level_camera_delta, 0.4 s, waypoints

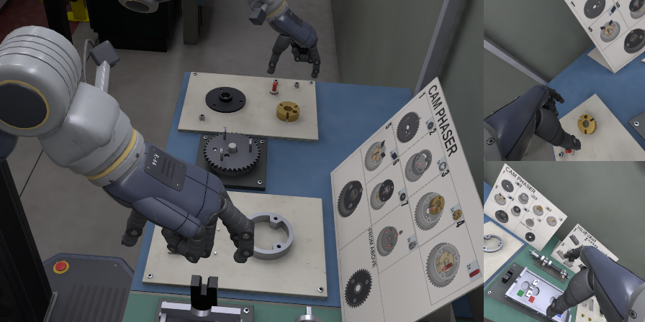R -39 461 360, 0 100 0, 100 0 -6, 96, tips 15 -12 123, 24 105 124, 6 106 125, -10 40 66, -22 39 60. L 147 679 1013, 0 100 0, -99 0 11, 57, tips 15 4 125, 15 -92 126, 6 -44 75, -10 -40 67, -21 -39 59. Base. Camera 802, 3 69 73, 100 -4 0

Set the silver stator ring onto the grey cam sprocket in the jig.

R528552561500500500500t500500500i499500500m500500500r500500500l500500500 L502533508500500500475t500485500i500513499m500500498r500499498l500500499 B500500500
